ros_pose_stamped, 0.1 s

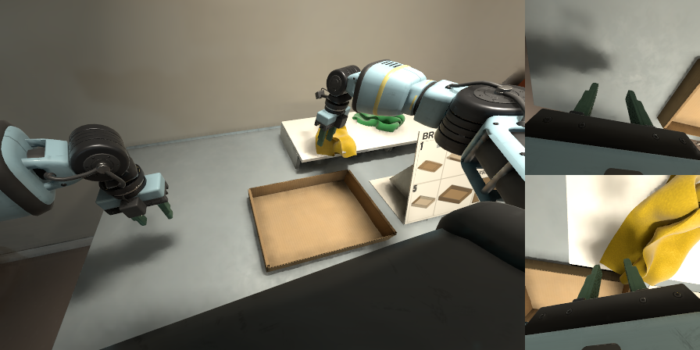R 613 -403 141, 0 0 -100, 34 -94 0, 40. L 448 160 161, 0 0 -100, 0 -100 0, 50. Base. Head -17 49. Camera 158 -23 568, 63 -19 -75, -30 -96 0
right_pose: {position: {x: 0.6129, y: -0.4032, z: 0.1410}, orientation: {x: -0.985, y: -0.173, z: -0.001, w: 0.000}}
right_gripper: {position: 0.0402}
left_pose: {position: {x: 0.4482, y: 0.1598, z: 0.1606}, orientation: {x: -1.000, y: 0.002, z: -0.001, w: 0.001}}
left_gripper: {position: 0.0502}
base: {forward: 0.0000, left: 0.0000, turn_left: 0.000}
head: {pan: -0.300, tilt: 0.851}

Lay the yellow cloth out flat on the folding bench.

right_pose: {position: {x: 0.6130, y: -0.4033, z: 0.1409}, orientation: {x: -0.986, y: -0.169, z: 0.001, w: 0.001}}
left_pose: {position: {x: 0.4484, y: 0.1596, z: 0.1604}, orientation: {x: -1.000, y: 0.002, z: 0.000, w: 0.001}}
base: {forward: -0.0002, left: 0.0000, turn_left: 0.000}
